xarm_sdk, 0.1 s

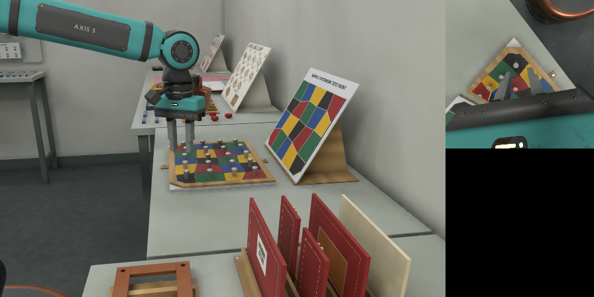R 496 244 94, 0 0 -100, -97 23 0, 32. Camera 744 -624 383, -16 94 -31, 99 17 -1
arm.set_servo_cartesian([495.5, 244.5, 93.7, 180.0, 0.2, -103.3])
arm.set_gripper_position(250)

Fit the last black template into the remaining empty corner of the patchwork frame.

arm.set_servo_cartesian([484.4, 245.0, 139.8, 179.9, 0.1, -103.4])
